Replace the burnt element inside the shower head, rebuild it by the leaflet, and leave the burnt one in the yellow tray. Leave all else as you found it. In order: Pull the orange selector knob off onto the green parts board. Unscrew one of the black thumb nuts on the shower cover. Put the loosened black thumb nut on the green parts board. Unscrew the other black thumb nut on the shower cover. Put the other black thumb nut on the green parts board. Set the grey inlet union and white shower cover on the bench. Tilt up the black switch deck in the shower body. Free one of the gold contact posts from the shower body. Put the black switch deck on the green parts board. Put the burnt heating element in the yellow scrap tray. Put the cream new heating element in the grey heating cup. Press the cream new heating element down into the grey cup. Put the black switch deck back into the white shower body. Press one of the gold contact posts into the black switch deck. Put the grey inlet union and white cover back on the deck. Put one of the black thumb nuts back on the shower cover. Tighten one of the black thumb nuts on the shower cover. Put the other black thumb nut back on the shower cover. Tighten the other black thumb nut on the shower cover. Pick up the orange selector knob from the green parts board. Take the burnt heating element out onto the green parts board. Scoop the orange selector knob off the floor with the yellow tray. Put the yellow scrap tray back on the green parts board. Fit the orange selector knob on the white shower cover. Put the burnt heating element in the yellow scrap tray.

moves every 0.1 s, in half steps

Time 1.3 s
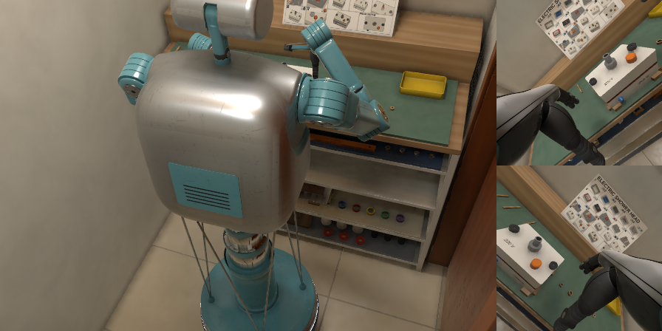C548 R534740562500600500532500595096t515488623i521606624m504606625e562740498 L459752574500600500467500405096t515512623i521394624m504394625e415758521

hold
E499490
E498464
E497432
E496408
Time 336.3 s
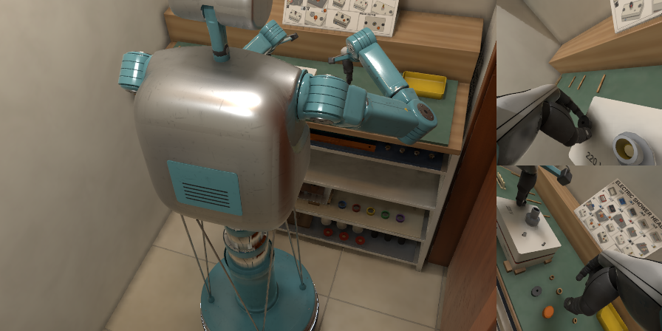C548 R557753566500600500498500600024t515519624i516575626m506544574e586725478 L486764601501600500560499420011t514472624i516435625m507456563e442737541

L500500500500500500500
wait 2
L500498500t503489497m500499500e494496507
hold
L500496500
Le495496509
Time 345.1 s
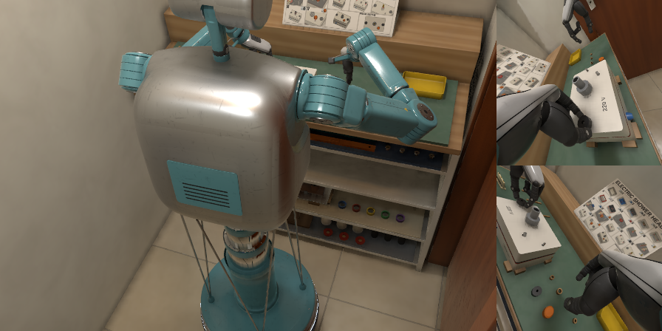C548 R557753566500600500498500600024t515519624i516575626m506544574e586725478 L487764601499600499401499486011t515472624i515435626m507457566e409730556

Lm500500497
hold
hold
Lm500499499
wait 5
L500500500500486500500
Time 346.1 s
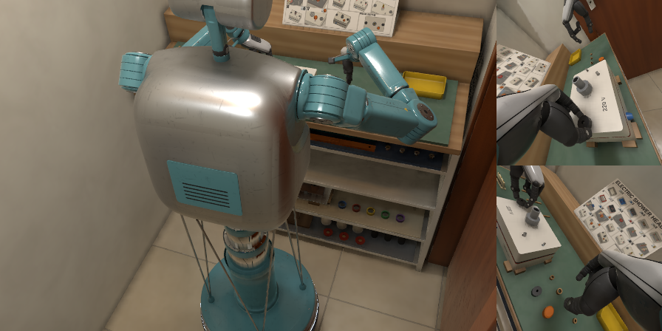C548 R557753566500600500498500600024t515519624i516575626m506544574e586725478 L487764601499600499401499486012t515472624i515435626m507456563e409730556

L500500500500460500500
L500500500500440500500
L500500500500432500500
L500500500500434500500
L500500500500436500500
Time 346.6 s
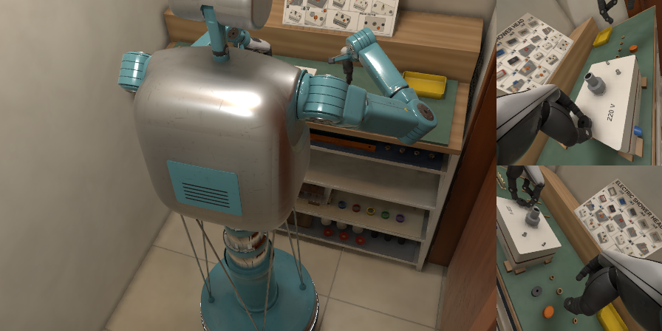C548 R557753566500600500498500600024t515519624i516575626m506544574e586725478 L487764601500600498419499442012t515472624i516435626m507456563e408735552

L500500500500438500500
L499500498500436500500
L499500498500432500500
L500500500500430500500
L500500500501430502500
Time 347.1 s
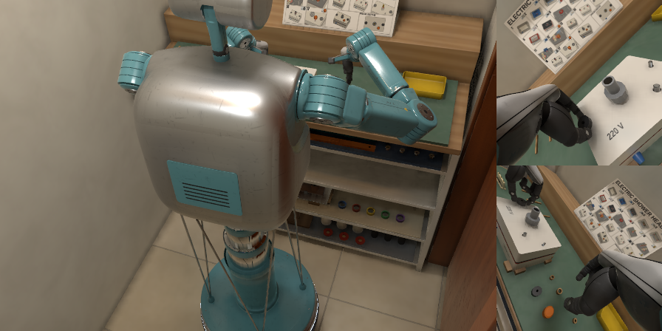C548 R557753566500600500498500600024t515519624i516575626m506544574e586725478 L487764601502600498465499406012t514472624i516435626m507456563e416740546

L500500500501426502500
L500500500501424502500
L500500500501422502500
L500500500500422500500
L500500500500424500500
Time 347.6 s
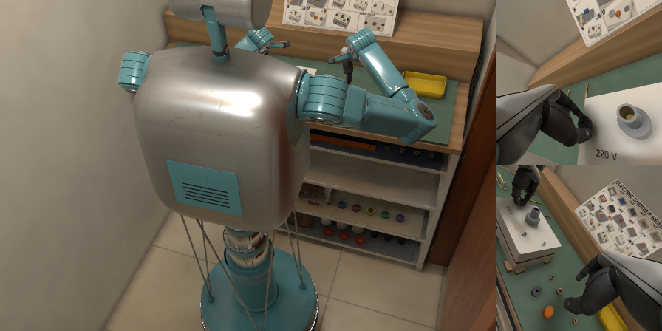C548 R557753566500600500498500600024t515519624i516575626m506544574e586725478 L486764601502600499532499405012t514473624i516435626m507456563e434740542

L500500500501430502500
L500500500501456502500
hold
L500500500
hold
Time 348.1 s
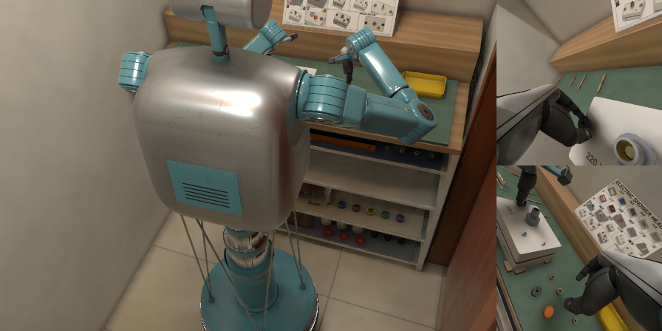C548 R557753566500600500498500600024t515519624i516575626m506544574e586725478 L486764601501600500561499421012t514473624i516436626m507456563e443736541

L500500500500500500500
hold
Lt503489497i501510497m500499500
L502498499e496496506
hold
L500496500
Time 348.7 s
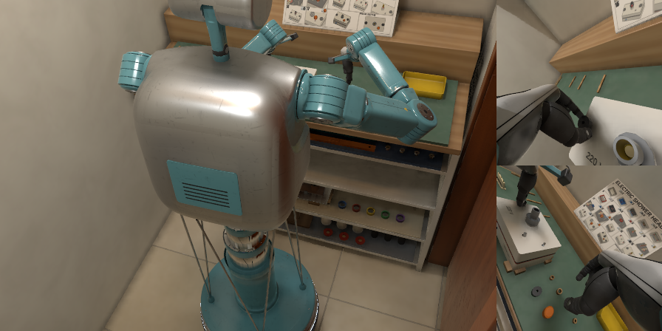C548 R557753566500600500498500600024t515519624i516575626m506544574e586725478 L486764601501600500561499421012t515472624i515435626m507455563e442736542

Le495496509
L500500500e500500500
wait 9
Lt501490498
hold
hold
hold
hold
hold
hold
Lt501493498i501508498
Lt500498500i500502500
Lt500501500i500499500
Lt500501500i500499500
Lt500502500i500498500
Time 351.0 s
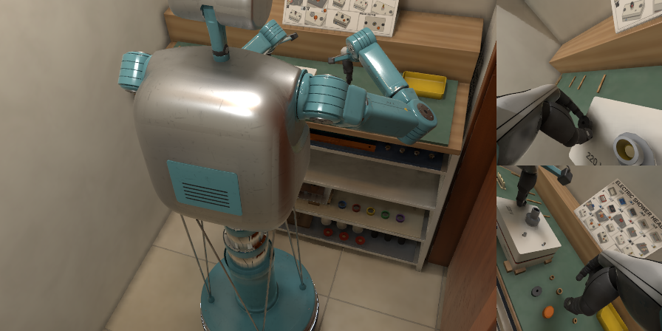C548 R557753566500600500498500600024t515519624i516575626m506544574e586725478 L486764601501600500561499421016t515475625i515433626m507455563e442736542

Lt500503500i500498500
Lt500504500i500495500m500500502
Lt500503500m500502506
Li500497500m500502507
Lm500502508
Lm500500506
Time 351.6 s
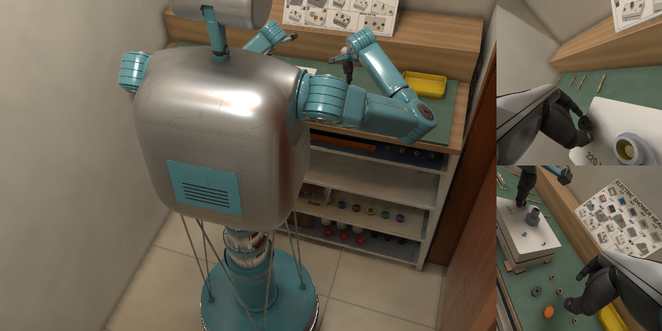C548 R557753566500600500498500600024t515519624i516575626m506544574e586725478 L486764601501600500561499421020t515478625i515428626m507457571e442736542

Lm500499503
Lm500499502
hold
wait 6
L500500500500504500500
L500500500500522500500
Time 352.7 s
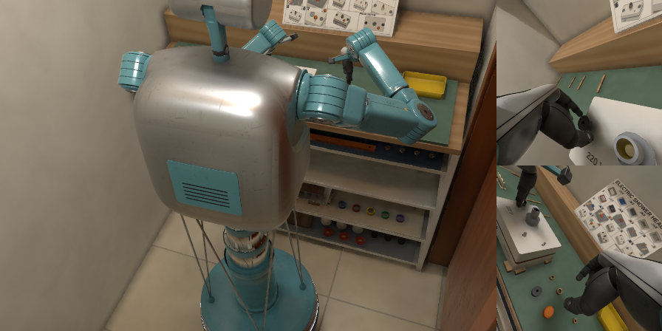C548 R557753566500600500498500600024t515519624i516575626m506544574e586725478 L487764601502600500559499419021t515478625i515428626m507456574e442736542

L500500500500540500500
L498502501500548500500
L500502500500550500500
L500500500500550500500
L500500500499550498500
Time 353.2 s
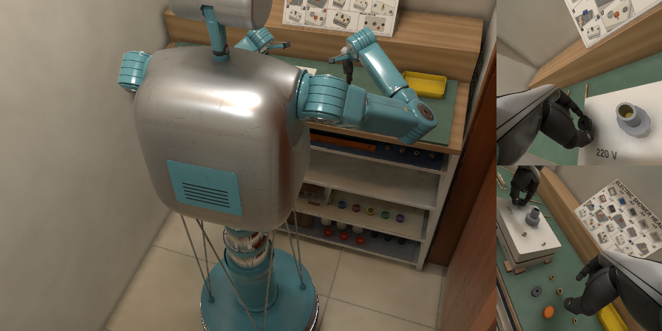C548 R557753566500600500498500600024t515519624i516575626m506544574e586725478 L487764601501600500519500402021t515478625i515428626m507456574e431740543

L501500502499550498500
L501500502500548500500
L500500500500548500500
L500500500500550500500
L498500501499550498500
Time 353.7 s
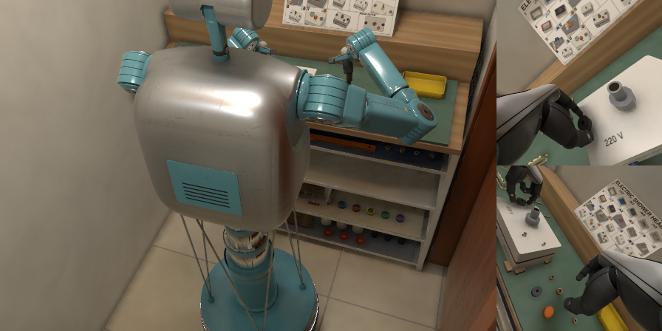C548 R557753566500600500498500600024t515519624i516575626m506544574e586725478 L487764601501600499475499403021t515478625i515428626m507456574e421741545

L498500501499544498500
L500500500499526498500
L502500499500510500500
hold
L500500500
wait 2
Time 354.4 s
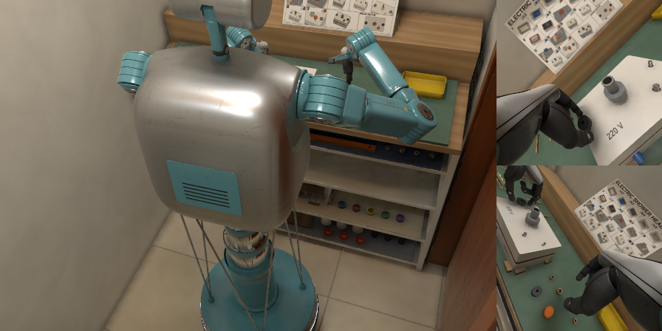C548 R557753566500600500498500600024t515519624i516575626m506544574e586725478 L487764601501600499459499409021t515478625i515428626m507456574e416741546

hold
Lt500496500i500505500
Lt500494500i500507500
hold
Lt500495500i500507500
Lt500498500i500502499
Lt501496499i501507498
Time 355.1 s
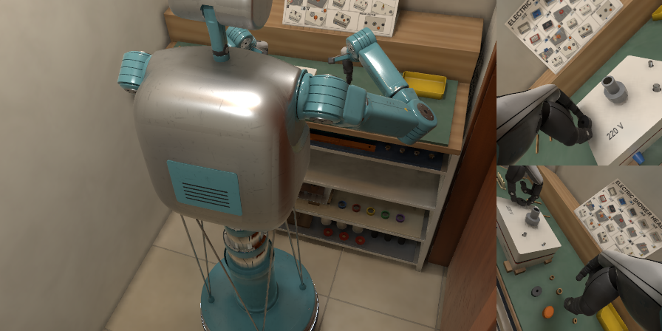C548 R557753566500600500498500600024t515519624i516575626m506544574e586725478 L487764601501600499459499409013t515473625i515434626m507456574e416741546

L500500500t501492498i502510497m500500498
Lt501489497i502513497m500500497
Lt501490497
Lt501490497m500500497
Lm500500497
Lm500500497
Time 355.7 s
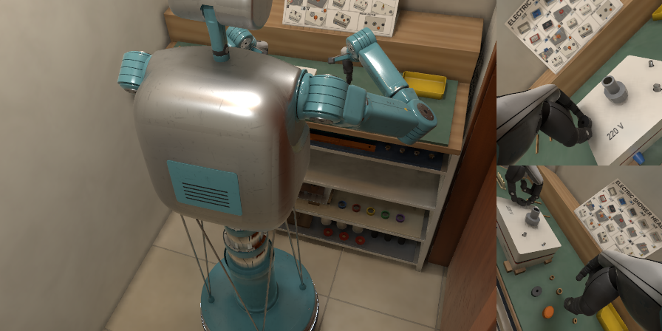C548 R557753566500600500498500600024t515519624i516575626m506544574e586725478 L487764601501600499459499409012t515472624i515435626m507456569e416741546

hold
Lm500500497
hold
hold
Lm500500497
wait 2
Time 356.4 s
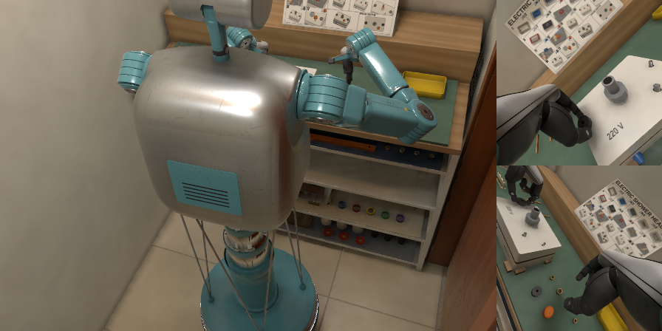C548 R557753566500600500498500600024t515519624i516575626m506544574e586725478 L487764601501600499459499409012t515472624i515435626m507456564e416741546

Lm500499498
hold
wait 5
L500500500500494500500
L500500500500470500500
L499500498500448500500
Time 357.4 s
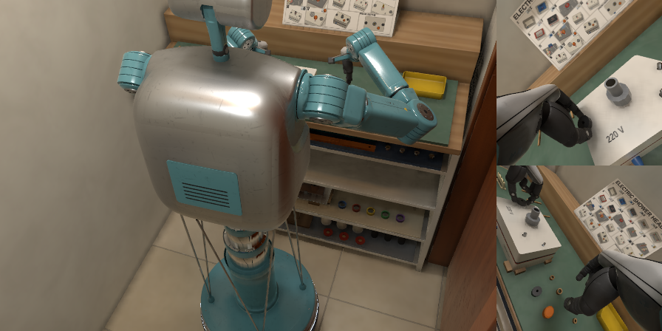C548 R557753566500600500498500600024t515519624i516575626m506544574e586725478 L487764601501600499472499404012t515472624i516435626m507455562e418741545

L499498498500436500500
L500500500500434500500
L500500500500432500500
L499498498501432502500
L499498498499432503500
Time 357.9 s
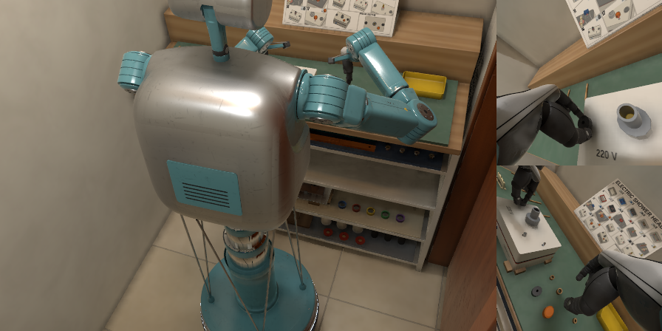C548 R557753566500600500498500600024t515519624i516575626m506544574e586725478 L486764601502600500530499405012t514473624i516435626m507455562e432741542

L500500500498434501500
L500498500500440500500
L499498498501462502500
hold
L500500500
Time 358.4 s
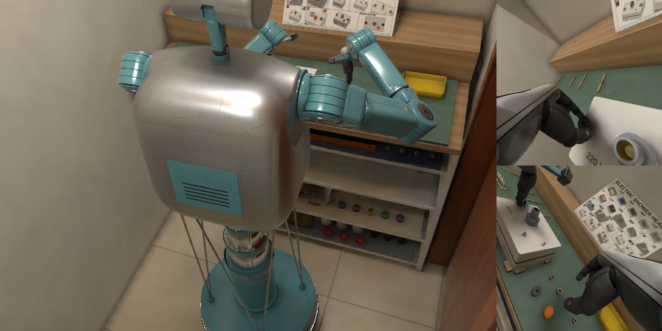C548 R557753566500600500498500600024t515519624i516575626m506544574e586725478 L486764601501600500561499421012t515473624i516436626m507455562e443737541

hold
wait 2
L500498500
Le494498507
L498496501
hold
